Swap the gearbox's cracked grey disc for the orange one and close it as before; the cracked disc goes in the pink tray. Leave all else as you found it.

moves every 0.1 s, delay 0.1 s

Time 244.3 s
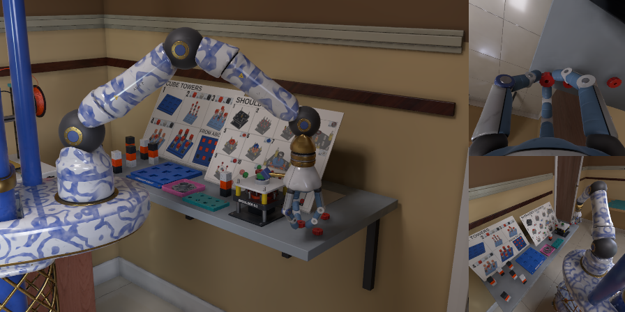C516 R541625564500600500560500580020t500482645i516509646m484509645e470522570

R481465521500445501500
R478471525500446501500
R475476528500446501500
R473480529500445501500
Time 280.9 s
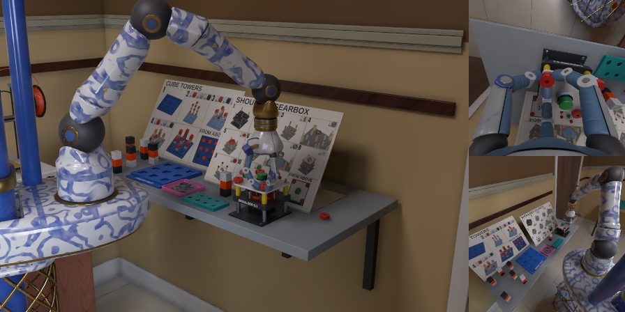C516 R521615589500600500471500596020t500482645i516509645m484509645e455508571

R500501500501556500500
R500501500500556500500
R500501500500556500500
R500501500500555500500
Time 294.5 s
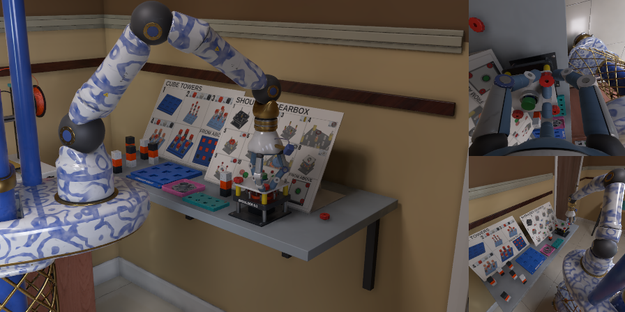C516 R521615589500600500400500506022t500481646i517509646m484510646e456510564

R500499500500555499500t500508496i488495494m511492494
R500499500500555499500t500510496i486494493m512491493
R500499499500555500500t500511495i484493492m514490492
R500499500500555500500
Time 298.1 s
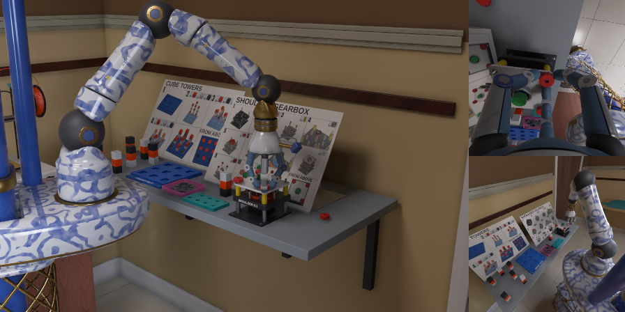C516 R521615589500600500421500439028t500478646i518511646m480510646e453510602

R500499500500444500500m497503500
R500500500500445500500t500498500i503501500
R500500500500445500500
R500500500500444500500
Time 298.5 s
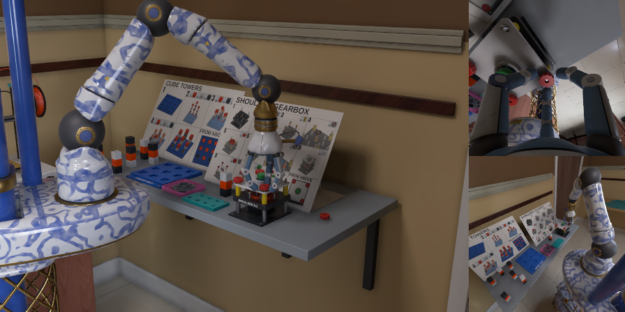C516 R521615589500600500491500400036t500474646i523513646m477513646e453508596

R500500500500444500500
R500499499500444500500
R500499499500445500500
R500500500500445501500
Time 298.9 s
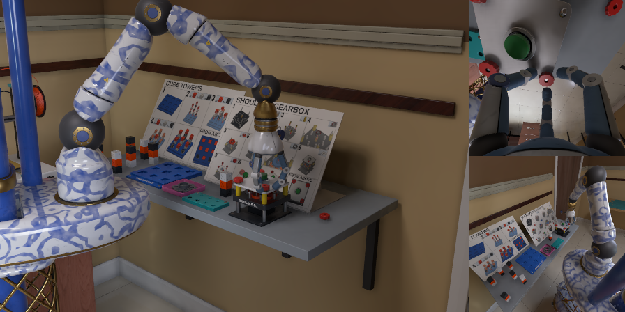C516 R521615589501600500568500427037t500474646i523513646m477513646e453507590

R500500500499444501500
R500500500500444500500e501499485
R499500501500444500500
R500500500500445500500
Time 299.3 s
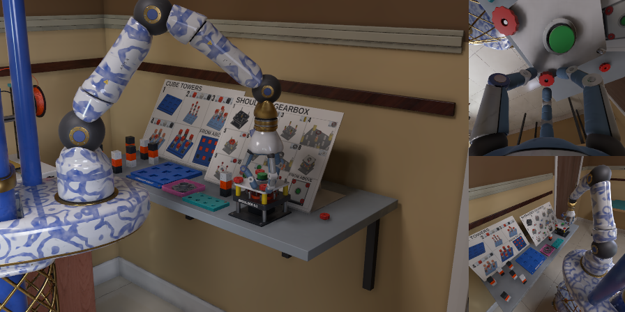C516 R521615589500600500600500501037t500474646i523513646m477513646e453507585

R500500500500445500500
R500499500500445501500
R500499500500444501500
R500500500500444500500
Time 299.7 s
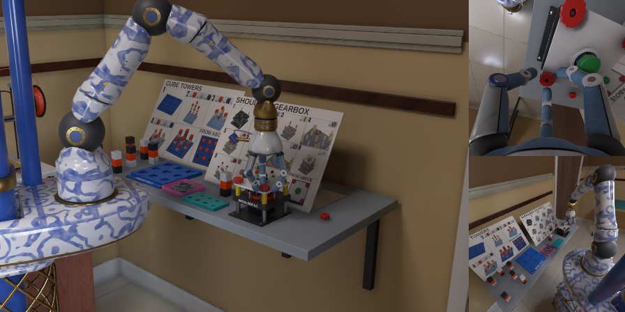C516 R521615589500600500567500574037t500474646i523513646m477513646e454507580

R500500500500445500500
R500500500499445500500
R500500500499445500500
R500500500500444500500
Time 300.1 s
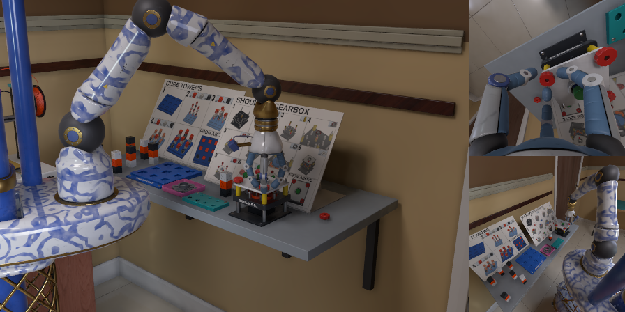C516 R521615589500600499491501600037t500474646i523513646m477513646e454508575

R500500500500444501500
R500500500500444500500
R500500500500445500500t500502500i498499500m502499500
R499500500500445500500m503498499
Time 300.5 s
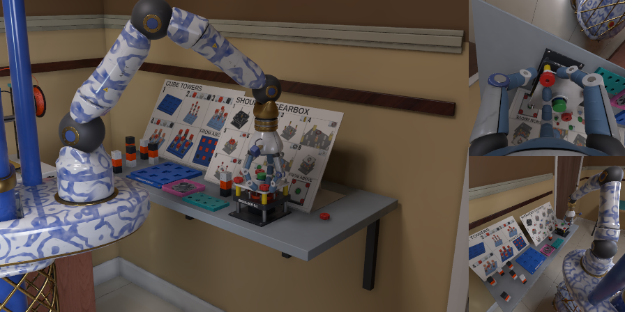C516 R521615589500600500420500560036t500474646i523513646m477513646e455509569

R500500500500445501500t500505498i493496497m507496497e502505482
R500500500500445501500t500503500i497499500m503498500
R500500499500448500500t500503501i497499501m502499501e503507481
R500500500500467500500i499500502m501500502
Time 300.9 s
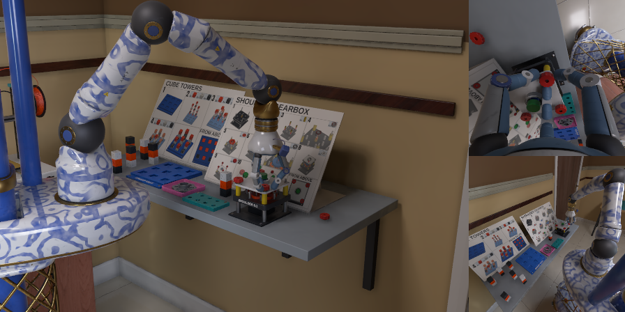C516 R521615589500600500401500484028t500478646i519511646m481511646e456511562

R500500500500488500500t500503501i498498501m503499501
Rt500505500i496497500m504498500
Rt500505498i494497497m505497497
R500500500500504500500t500507496i491495495m509495495
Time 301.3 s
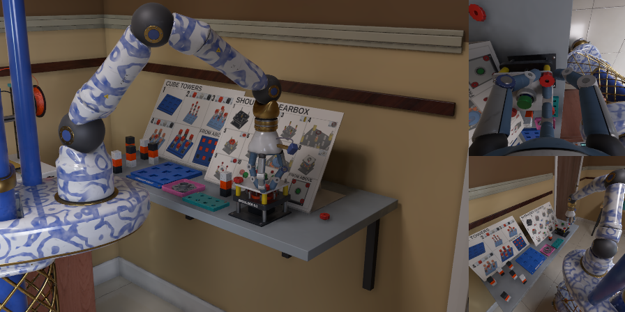C516 R521615589500600500404500473023t500481647i517510647m483510647e457512561

R500500500500522500500t500508495i490494494m510494494
R500499500500542499500t500508496m510493495
R500499500500551499500i490495495m510493495
R500499500500552500500t500509496i488494494m512492494
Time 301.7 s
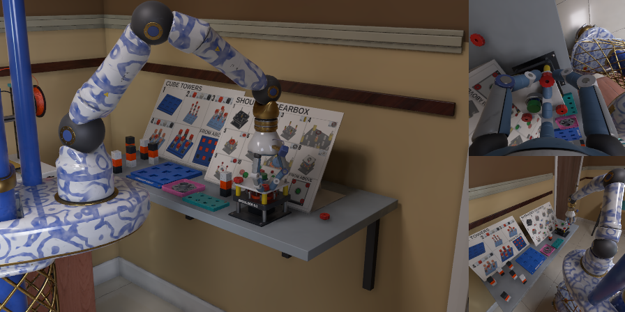C516 R521616589500600500403500524021t500481646i516509646m484510646e456510565

R500498500500553500500t500511495i486493493m513491493
R500499500500553499500i486492492m514491492
R500499500500553499500
R500498500500553500500
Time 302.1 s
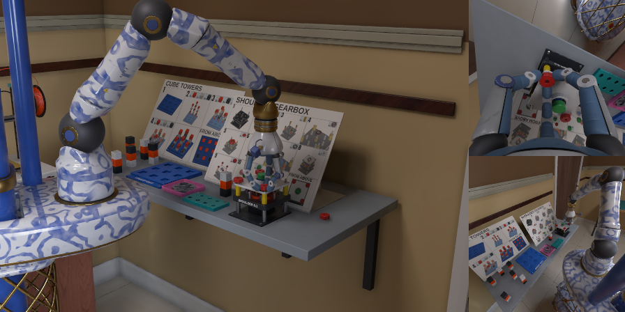C516 R521616589500600500449500586021t500482646i516509646m484510646e455508571

R500498500500552500500
R500499500500553500500
R500498500500553500500
R500498500500552500500
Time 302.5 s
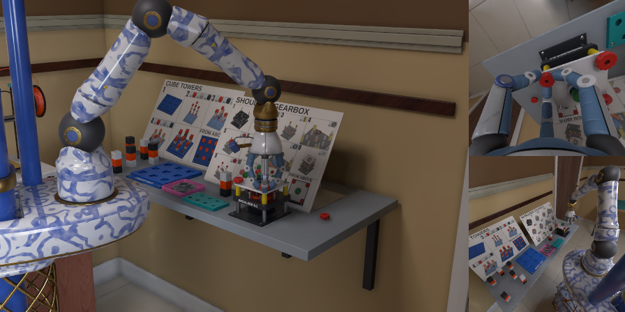C516 R521616589500600500525500597021t500481646i516509645m484510646e455508576

R500499499500552499500
R500498499500553499500
R500498500500553500500
R500498500500552500500
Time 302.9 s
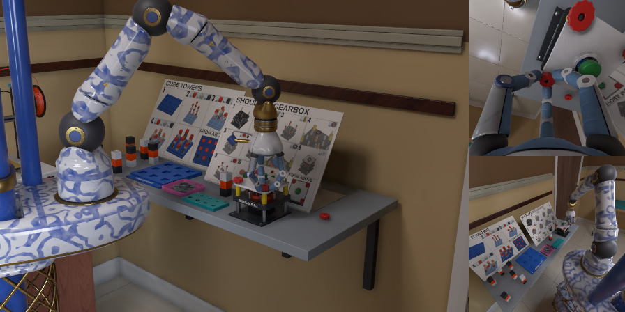C516 R521616589500600500586500551021t500481646i516509645m484510646e454507581

R500498500500552500500
R500498500500553499500i485493493
R500498500500553499500
R500498499501553500500
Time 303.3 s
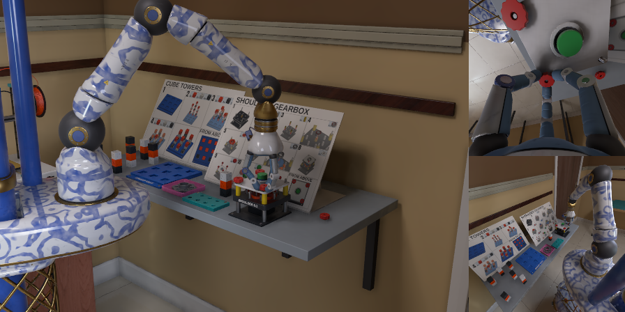C516 R521616589500600500597500476021t500481646i516509646m484509646e454507586

R500499499501553500500
R500498500500553500500
R500498500499553500500
R500499500500552500500
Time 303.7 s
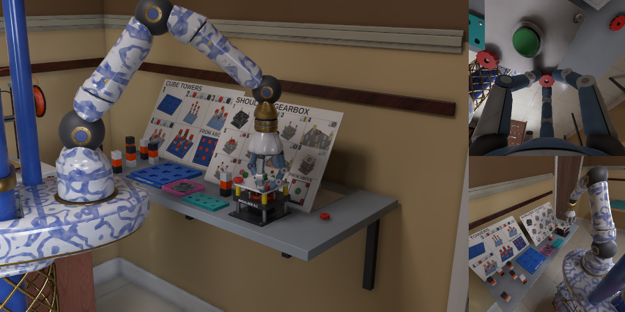C516 R521616589500600500551500414021t500481646i516509646m484509646e454508591

R500498500500552499500
R500498500500553500500
R500499500500553500500
R500499500500552500500
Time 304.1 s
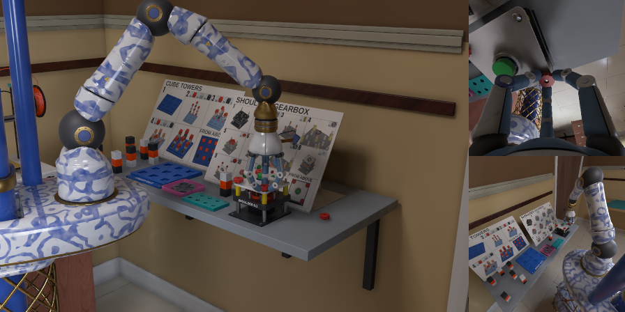C516 R521616589500600500475500403021t500481646i515509646m484509646e453509596

R500498500500552500500
R500498500500553500500e499502510
R500499500500553500500
R500499500500553500500
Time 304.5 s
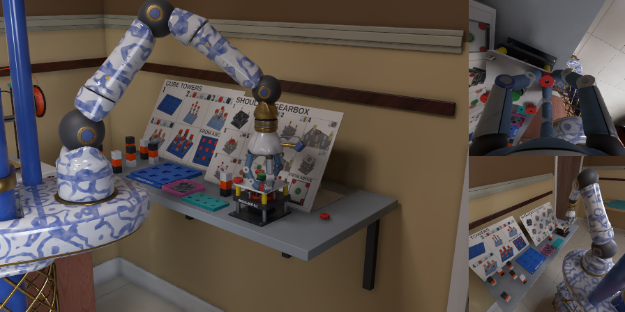C516 R521616589500600500414500449021t500481646i516509646m484510646e453510601

R500498500500553500500
R500499500500549500500t500509496i487495494m511491494
R500499500500531500500t500510495i485496492m511488493
R500499500500512500500t500509496i485499493m509487494e500503508
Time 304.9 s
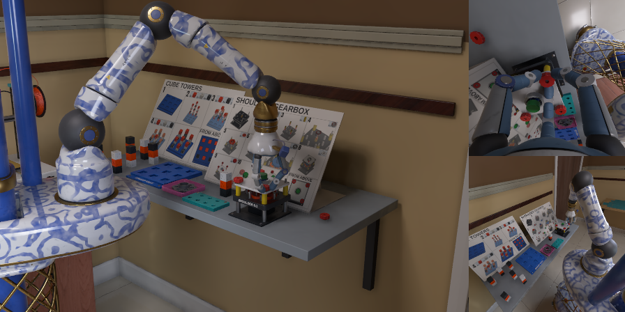C516 R521616589500600500401500512021t500482646i518506646m486513646e453512606

R500499500t500507497i486501494m507487495
Rt500508497i484500494m508486494
Rt500507497i487499495m509491495
R500498500t500502499i496499499m503498499
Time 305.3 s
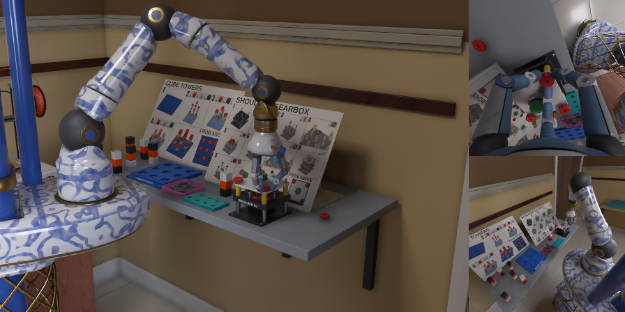C516 R521616589500600500401500513021t500482646i517508646m484511646e453512608

Rt500499500i501499500m501502500
Ri502499500m499502500e500502505
Rt500498500i502500500
Rt500498499i502500499m498501499
Rt500494500i505503500m495502500
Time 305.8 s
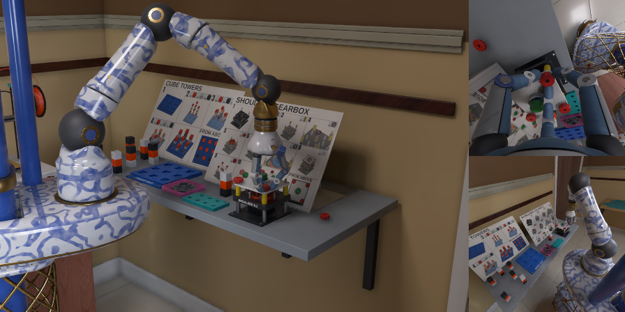C516 R521615589500600500401500513025t500480646i520508646m484513646e453512609

Rt500494500i505505500m494502500
Rt500495501m494501501
R500498500t500497501i502504501
R500490500500498500500i500502500m498499500
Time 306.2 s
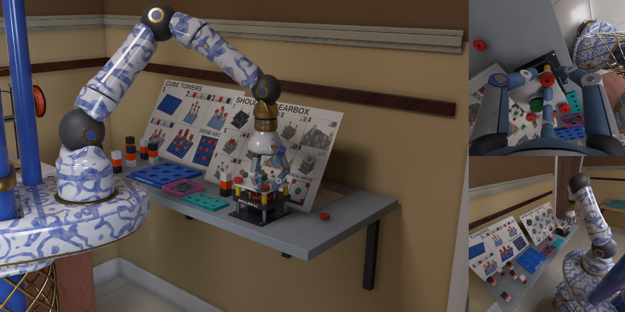C516 R521615589500600500401500514037t500474646i524512646m478515646e453512609

R500482500500492500500
R504476501500476500500i500501500m499499500
R509475501499459500500
R518483502499449500500
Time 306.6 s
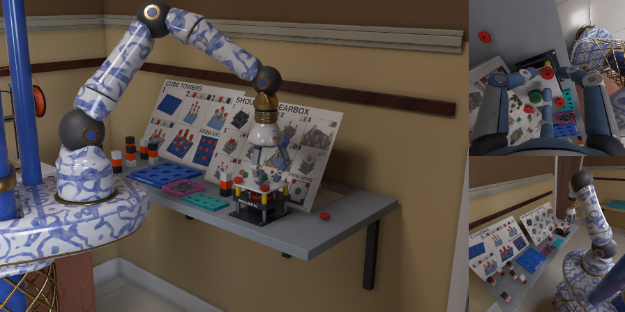C516 R522607589500600500401500489039t500473647i524514646m476514646e451509605

R527492504500446501500
R531503505500446501500
R530510505500446500500
R528514505500446499500
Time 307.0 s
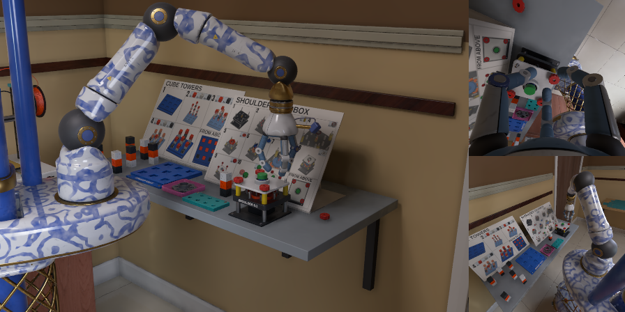C516 R534605591499600499439499421039t500473647i524514647m476514647e460515601

R527516504501446499500
R527518504501446500500
R526520504500446500500
R525521504500445499500
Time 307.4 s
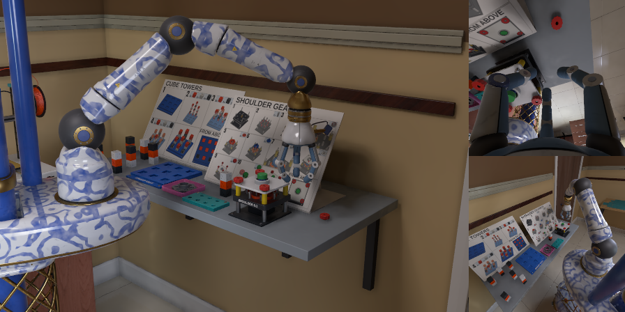C516 R545612593499600499515500401039t500473647i524514647m476514647e470524597

R524521504501445499500
R524522504501446499500
R523523504500446499500
R521523504500447500500
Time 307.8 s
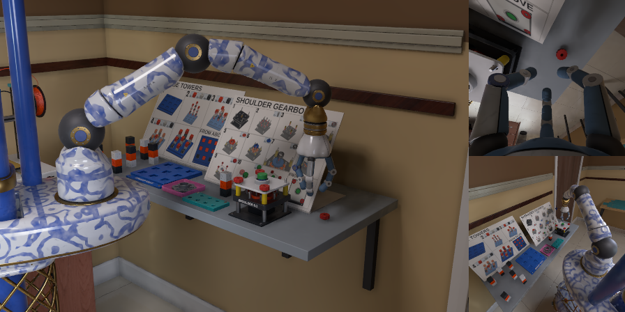C516 R556622595500600500582500442039t500473647i524514647m476514647e479535592

R518522503500451500500
R513518501500463499500
R507512501500476499500
R503506501501486500500
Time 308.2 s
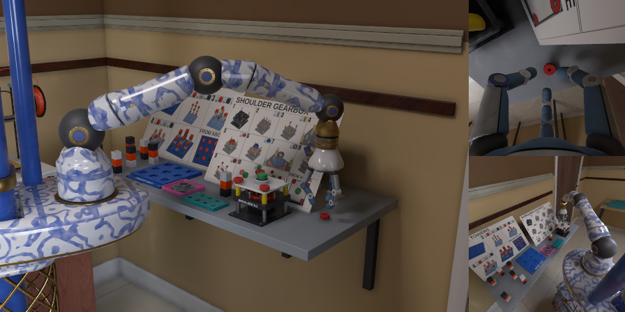C516 R562630596500600499600500502039t500473647i524514647m476514647e485545589

R502503500500493500500
R501502500500497499500
hold
hold
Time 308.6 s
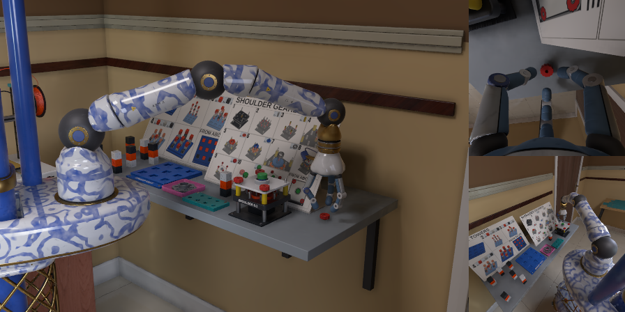C516 R563632596500600500599500512039t500473647i524514647m476514647e485546589

hold
R499507501
R498514501t500502500i497499500m502499500
R499515501500500501500t500504499i496498499m504498499
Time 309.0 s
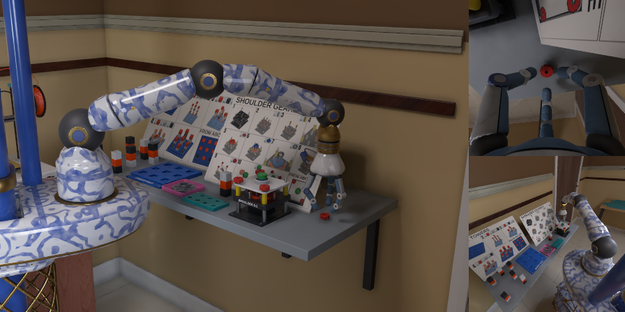C516 R563634597500600500599500512039t500473647i524514647m476514647e485547589

R500511500t500502500i498499500m502499500
R500508500t500505500i496497500m504498500
R500505500
Rt500505500i496498500m504498500
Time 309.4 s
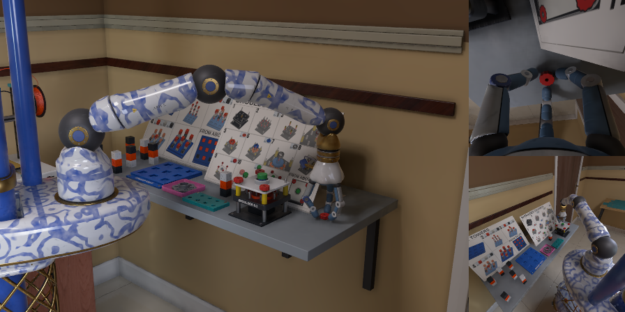C516 R562638597499600500599501512031t500477646i521512647m479512646e486549589

R500500500t500505500i496498500m504498500
Ri496498500m504498500
Rt500502499i497498499m503498499
Rt500506497i491495496m509495496
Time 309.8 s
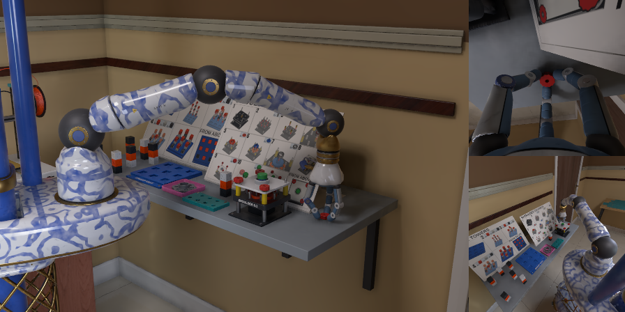C516 R563638597500600500599500512023t500481647i517510647m482510647e486549589

R500499500t500511495i486492492m514492492
R500496500t500512494i484491491m516491491
R500487500i485491492m515491492
R499477500500498500500m514492492
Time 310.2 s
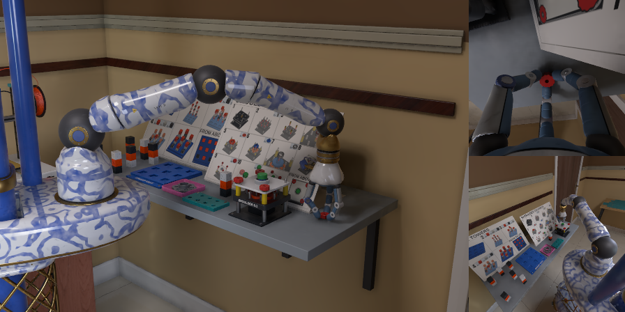C516 R563637597500600500599500512020t500482646i516509646m484509646e486548589

R498471500500486500500
R498470500500472500500
R496474501500460500500
R494479502500452500500
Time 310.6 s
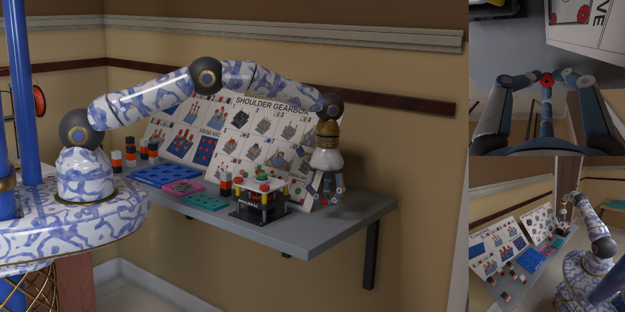C516 R562625597500600500592500539020t500482646i516509646m484509646e483541587

R491482503500449501500
R488484504499448501500
R487485504500448500500
R486486505500448500500
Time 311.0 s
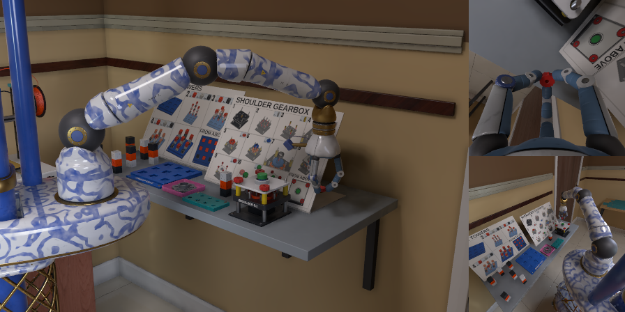C516 R558618598500600500540500592020t500482646i516509646m484509646e479534584

R486487505500448501500
R485488506499448501500
R484489505500449500500
R483490506500448501500
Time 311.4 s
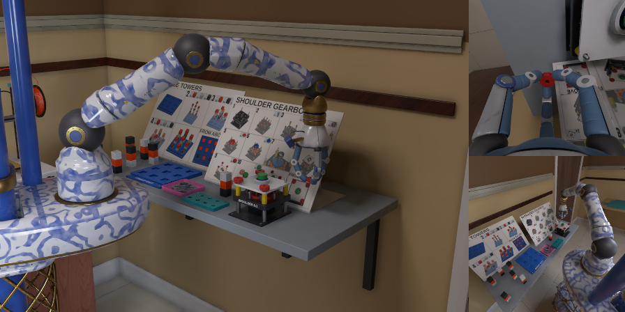C516 R551613601500600500464500593020t500482646i516509646m484509646e475527580

R483491506500448501500
R483492507500448501500
R482493506500448500500
R482495507500449500500
